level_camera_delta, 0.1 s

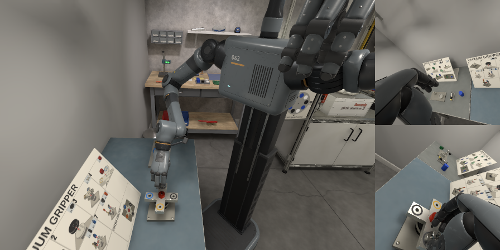R -76 593 525, -1 100 0, -16 0 -99, 23, tips 17 26 123, 25 66 124, 6 66 124, -13 41 66. L 178 41 263, 0 100 0, 74 0 67, 96, tips 17 13 122, 29 -106 123, 6 -107 125, -18 -107 121. Base. Camera 700, 2 51 86, 100 -4 0

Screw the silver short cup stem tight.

R498499501499457499499t499501500i499499500m500500500r500500501 L500500499 B500500500
